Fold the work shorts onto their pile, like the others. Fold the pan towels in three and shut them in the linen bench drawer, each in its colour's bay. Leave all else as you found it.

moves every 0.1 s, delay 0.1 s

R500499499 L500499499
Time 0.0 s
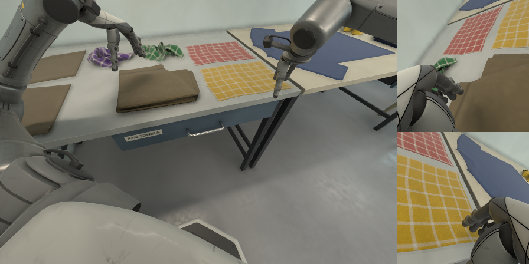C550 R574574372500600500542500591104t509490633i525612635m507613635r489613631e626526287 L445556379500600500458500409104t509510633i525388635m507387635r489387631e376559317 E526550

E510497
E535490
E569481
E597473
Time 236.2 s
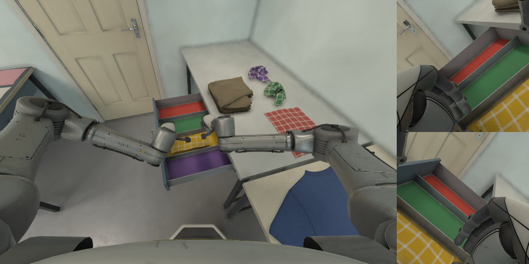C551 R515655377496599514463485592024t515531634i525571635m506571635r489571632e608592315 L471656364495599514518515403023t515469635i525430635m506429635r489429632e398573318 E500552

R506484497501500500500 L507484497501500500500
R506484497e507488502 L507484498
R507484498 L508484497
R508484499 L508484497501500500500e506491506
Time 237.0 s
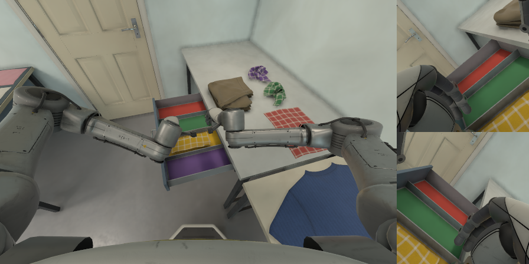C551 R521642376495598517463483591024t515531634i525571635m506571635r489571632e616584315 L477643363494598517518517403023t515469635i525430635m506429635r489429632e401567322 E500552

R503495499 L503494500
L501497499
hold
hold
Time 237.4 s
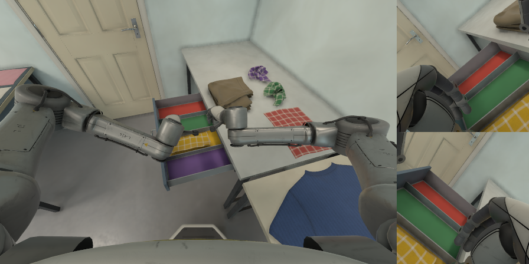C551 R522641376495599516463483591024t515531634i525571635m506571635r489571632e617583315 L478641363494598517518517403023t515469635i525430635m506429635r489429632e401567322 E500552

hold
hold
hold
L501499499
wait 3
R504498501500499500500t499496500i500504500m500504500r500504500 L504498500500499500500t500503499i500496500m500497500r500497500
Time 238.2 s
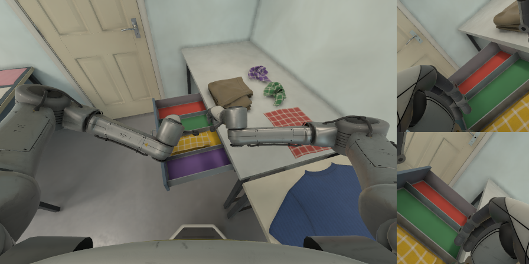C551 R522641376495599516463483591024t515531634i525571635m506571635r489571632e616583315 L478641363494598517518517403023t515469635i525430635m506429635r489429632e401567322 E500552

R509495504500498500500t499494500i500506500m500507500r500507500 L510496502500498499500t499506499i500493500m500494500r500493500
R515492509499497500500m500506500 L517493505499497499500t499506500
R519491513499496499500r500503500 L522491507499496499500e524498511
R523490516499495499500 L528489508498495499500e529497513
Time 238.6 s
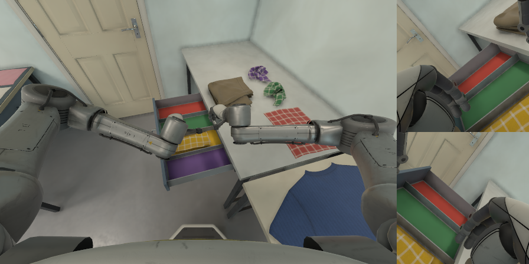C551 R525639378495599516460484590034t514526634i525576635m507576635r488577632e619580314 L482640364495599516521516404034t515474634i525424635m506424635r489423632e405567324 E500552

R526489517498494499500t500499500 L531488510498494499500e533498513
R527487517498494499500 L532488510498494499500e535499512
R526487517498494499500 L531487510499494499500e536498511
R526487518498494499500 L531487509499494499500
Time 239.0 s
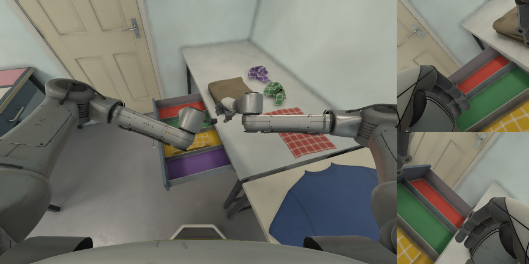C551 R535635386496599513452487587036t514525634i525576635m507577635r488578632e625570313 L495636369495599512529513405036t514476634i525423635m506423635r489422632e418566330 E500552

R526486518498494499500 L530488509498494499500
R525487518498494499500 L530488510498494499500
R525489518498494499500e499469505 L530488510499494499500
R525489518498494499500e496467507 L531488510499494499500
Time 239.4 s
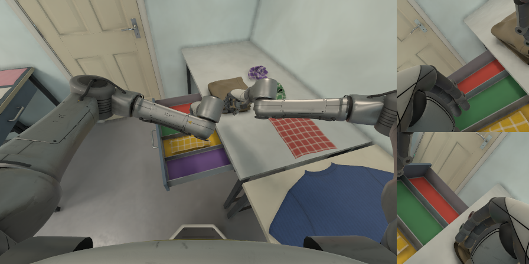C551 R547630394496599509444490583036t514524634i525576635m506577635r488578632e628558313 L508631373495600509538510408036t514476634i525423635m506423635r489422632e432566333 E500552

R527487518498494499500 L531487510499494498500
R527487517498494498500 L530488508499494498500e535497501
R526486518498494498500 L530488508499494499500e538493500
R525488518498495498500 L530488508499494499500e538494498
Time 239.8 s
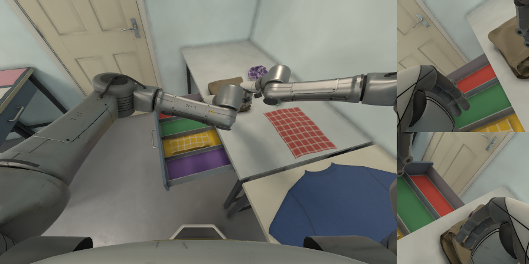C551 R560626403497600506436494576036t514524634i525576635m507577635r488578632e625540316 L523626378497600505548506412036t514476634i525423635m506423635r489422632e451564335 E500552

R525488519498495498500 L529488509498494498500e539496497
R524488518498494498500 L530488509498494498500e538496494
R523488517498493499500 L530489509499494499500e541495492
R522489515498494499500 L527489508500495499500e538495491
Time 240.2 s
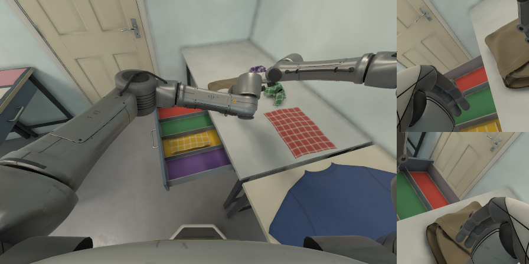C551 R569621411498600503430497572036t514524634i525577635m507577635r488578632e622538318 L535622382498600502555503416036t514476634i525423635m506423635r489422632e464562333 E500552

R519490513498495499500 L523490506500495499500e533494490
R513492510499497498500 L516491504500496499500
R509494506500498499500 L510493502500498499500
R504496502500499499500 L504496500500499499500
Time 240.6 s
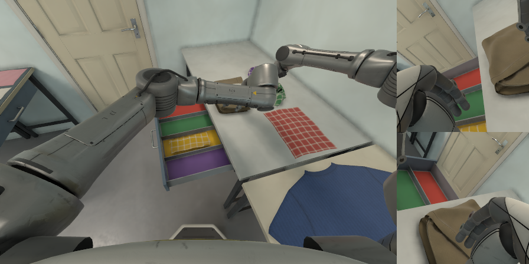C551 R578618418499600501425499566036t514524634i525577635m507577635r488578632e619542320 L545618386499600500561501421036t514476634i525423635m506423635r489422632e477559330 E500552

L500498499
hold
hold
R499498498500500500500
hold
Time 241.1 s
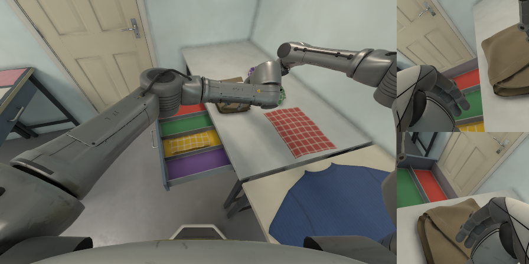C551 R579617419499600500425499566036t514524634i525577635m507577635r488578632e619543321 L546617386499600500562500421036t514476634i525423635m506423635r489422632e479559330 E500552

hold
hold
L498498499
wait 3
B501500497
B505502487
R499499499 B511504473
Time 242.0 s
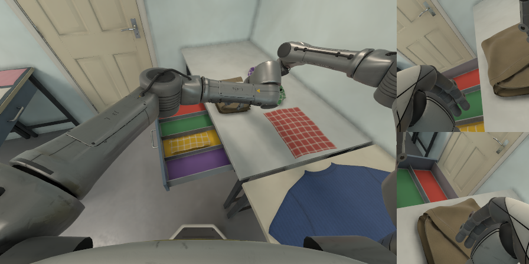C551 R579617419499600500425499566036t514524634i525577635m507577635r488578632e619543321 L546617386499600500562500421036t514476634i525423635m506423635r489422632e479559330 E500552

B517505459
B521505447
B525506437
L500499498 B528507431
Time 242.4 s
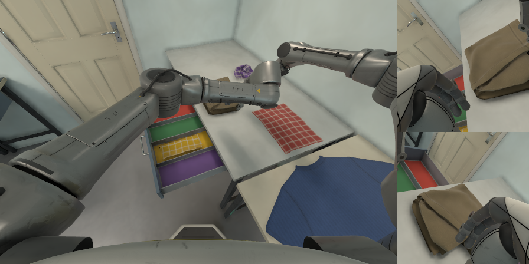C551 R579617419500600500425500566036t514524634i525577635m507577635r488578632e619543321 L547617387500600500562500421036t514476634i525423635m506423635r489422632e480559330 E500552

B530508426
B530508426
B529508428
B527507433
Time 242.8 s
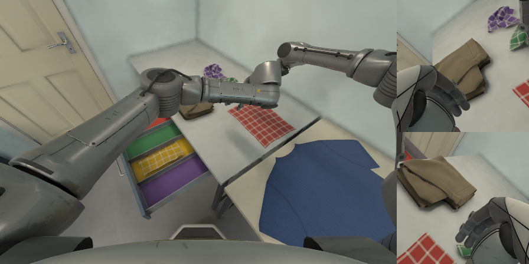C551 R579617419499600500425499566036t514524634i525577635m507577635r488578632e619543321 L546617386499600500562500421036t514476634i525423635m506423635r489422632e479559330 E500552

B524506441
B519505451
B514504464
B509503478
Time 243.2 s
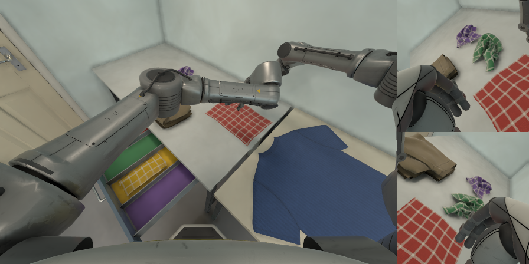C552 R579617418499600500425499566036t514524634i525577635m507577635r488578632e619543320 L546617386499600500562500421036t514476634i525423635m506423635r489422632e479559329 E500552

hold
hold
hold
hold
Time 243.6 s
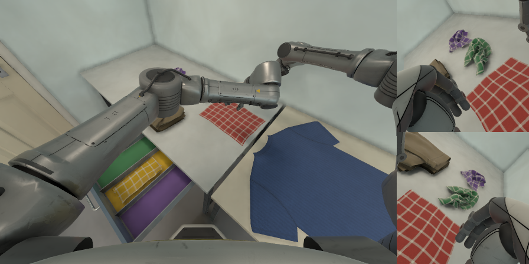C551 R579617418499600500425499566036t514524634i525577635m507577635r488578632e619543321 L546617386499600500562500421036t514476634i525423635m506423635r489422632e479559330 E500552

hold
hold
hold
hold
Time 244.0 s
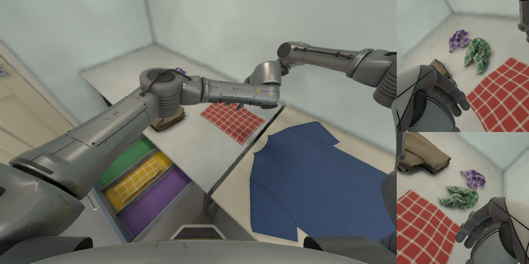C551 R579617419499600500425499566036t514524634i525577635m507577635r488578632e619543321 L546617386499600500562500421036t514476634i525423635m506423635r489422632e479559330 E500552

hold
hold
R499500498 L499500499
R499504498e496510503 L499504499e503506498
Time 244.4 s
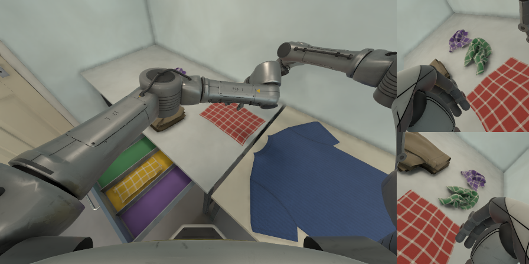C551 R579617419499600500425499566036t514524634i525577635m507577635r488578632e619543321 L546617386499600500562500421036t514476634i525423635m506423635r489422632e479559330 E500552

R498512498e496517503 L498512498e503514499
R498519499e495524503 L498520498e504521499
R499524499e495528504 L499525499e504525498
R499525499e496529503 L499525499e504526498
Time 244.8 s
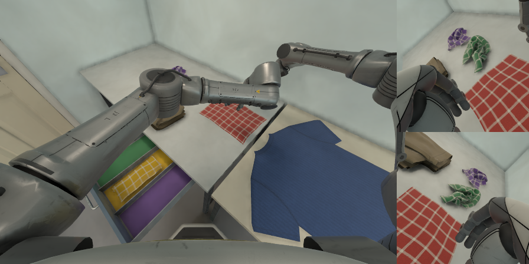C551 R579618419499600500425499566036t514524634i525577635m507577635r488578632e619545321 L546618386499600500562500421036t514476634i525423635m506423635r489422632e479561330 E500552

R499521498e496526503 L499521499e503524498
R499518498e496524503 L499519498e503522499
R499519498e496525503 L499520498e503522499
R499521498e496527503 L498521499e503523499
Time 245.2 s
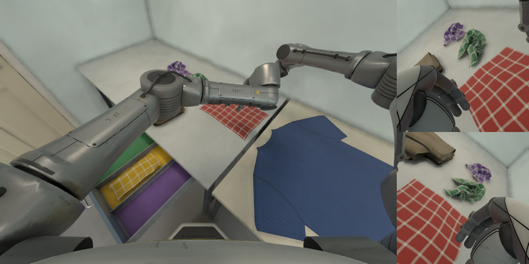C551 R579619419499600500425499566036t514524634i525577635m507577635r488578632e619545321 L546618386499600500562500421036t514476634i525423635m506423635r489422632e479561330 E500552

R499518499e497525503 L498518499e503522499
R499511499e497519502 L499511499e503516499
R498503498
hold
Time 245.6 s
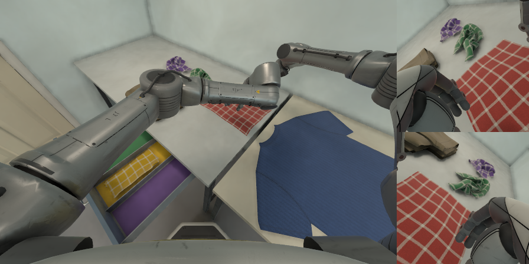C551 R579618419499600500425499566036t514524634i525577635m507577635r488578632e619544321 L546617386499600500562500421036t514476634i525423635m506423635r489422632e479559329 E500552

hold
hold
hold
R500501499 L500503499
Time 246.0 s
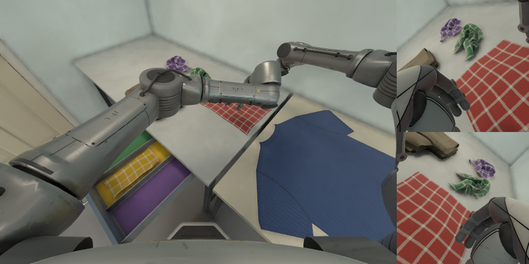C551 R579617419499600500425499566036t514524634i525577635m507577635r488578632e619543321 L546617386499600500562500421036t514476634i525423635m506423635r489422632e479559330 E500552

R500503498 L500505498e507498499
R500506498 L501507498500499500500e507497497
R500509499500499500500 L501509498e509498497
R500512499 L502512497500499500500e510499496
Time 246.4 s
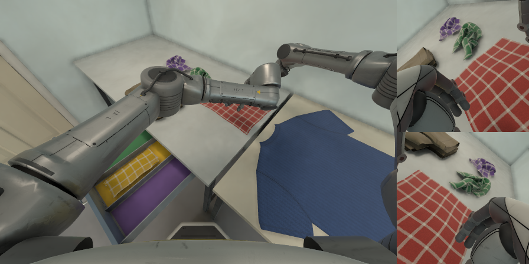C551 R579620419499600500424499566036t514524634i525577635m507577635r488578632e618545321 L547620386499600500562500422036t514476634i525423635m506423635r489422632e481558329 E500552

R500514498500499500500 L502514497501499500500e511498496
R500514499 L502515498e511498495
R499513499501499500500 L501514499500499500500e514499495
R500514499 L500514498500498500500e512504494
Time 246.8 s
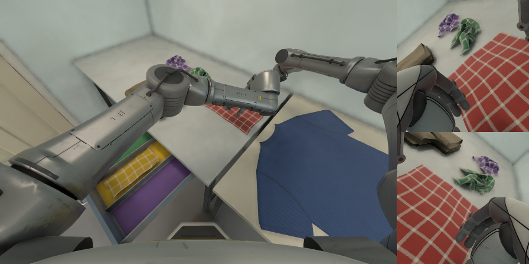C551 R580626419499600500423499564036t514524634i525577635m507577635r488578632e617550322 L548626386499600500563501423036t514476634i525423635m506423635r489422632e485556328 E500552

R500515498 L500514498
R499514498 L499515499
R499514498500499500500 L498515499500499500500
R499512499 L499513498
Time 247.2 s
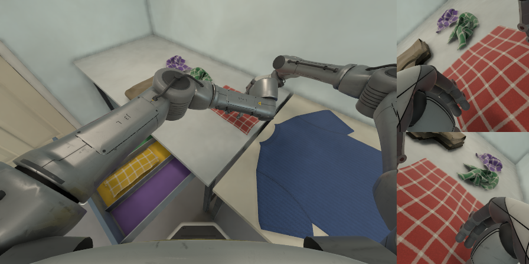C551 R580632419499600500423499564036t514524634i525577635m507577635r488578632e616553322 L548632386499600500565501424036t514476634i525423635m506423635r489422632e487559327 E500552

R499510499 L499511499
R499508498 L499509499
R499505498 L498505499
L498502498
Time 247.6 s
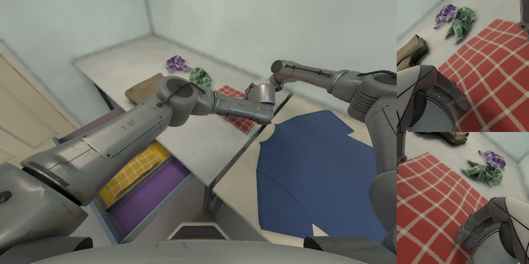C551 R580637419499600500423499563036t514524634i525577635m507577635r488578632e615557323 L549638386499600500565501424036t514476634i525423635m506423635r489422632e488563325 E500552

R499499498
hold
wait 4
R498497498
hold
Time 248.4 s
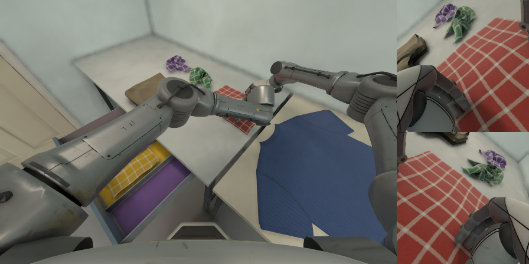C551 R580638419499600500423499563036t514524634i525577635m507577635r488578632e615557323 L548638386499600500565501424036t514476634i525423635m506423635r489422632e488563325 E500552

hold
L499499499
hold
R499499498
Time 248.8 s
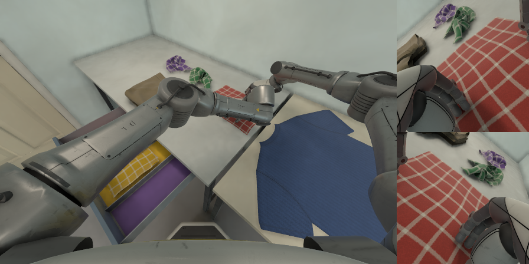C551 R580637419499600500423499563036t514524634i525577635m507577635r488578632e615557323 L549638386499600500565501424036t514476634i525423635m506423635r489422632e488563325 E500552

R499501498 L499500498
R499502499 L499502498
R499502499 L498502499
R499502498 L498503499
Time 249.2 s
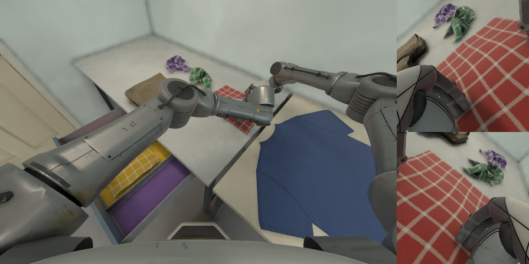C551 R580638419499600501422499563037t514524634i525577635m507577635r488578632e615558323 L549639386499600500565501424036t514476634i525423635m506423635r489422632e489564325 E500552

R499503498
hold
L498502499
hold
hold
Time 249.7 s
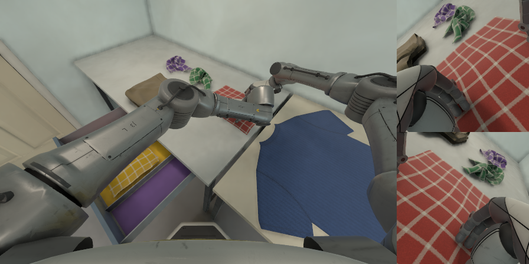C551 R580638419499600500423499563036t514525634i525576635m507577635r488578632e614558324 L549639387499600500565501424036t514476634i525423635m506423635r489422632e489564325 E500552

Rt500503500i500497500m500497500r500496500 Lt501495500i500503500m500503500r500505500
Rt501504500i500496500m500496500r500494500 Lt501494500i500504500m500504500r500506500
Ri500496500m500496500r500494500 Li500504500m500504500r500506500
Rt501504500i500496500m500496500r500494500 Lt501495500i500504500m500505500r500506499
R498502499t501504500i500496500m500496500r500494500 Lt501495500i500504500m500504500r500506500
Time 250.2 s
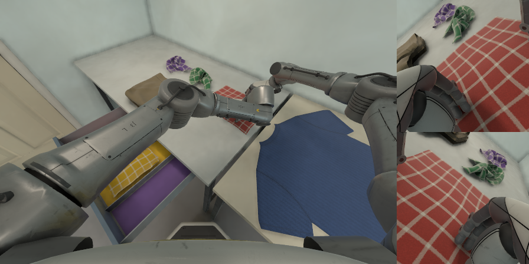C551 R580638419499600500423499563030t515527634i525573635m506573635r489572632e614558324 L549639386499600500565501424028t515472634i525427635m506427635r489428632e489564325 E500552

Rt501504500i500495500m500496500r500494500 Li500505500m500505500r500506500
Rt501504500i500495500m500496500r500494500 Lt501495500i500505500m500505500r500505500
Rt501504500i500495500m500496500r500494500 Lt501495500i500505500m500505500r500506500
R499503498t501505500i500495500m500495500r500494500 Lt501495500i500505500m500505500r500506500
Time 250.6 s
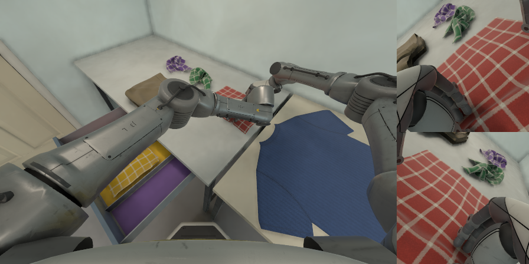C551 R580638419499600500423499563022t515530634i525567635m506568635r489564632e614558324 L549639387499600500565501424018t516467634i525432635m506434635r489436631e489564325 E500552

Rt501505500i499495500m500495500r500494500 Lt501495500i500505500m500505500r500506500
Rt501505500i499494500m500495500r500494500 Lt501495500i500506500m500505500r500506500
R499502499t501505500i500494500m500495500r500494499 L499502499t501495500i500506500m500505500r500506500
Rt501505500i500494500m500495500r500494499 Lt501495500i500506500m500505500r500506500
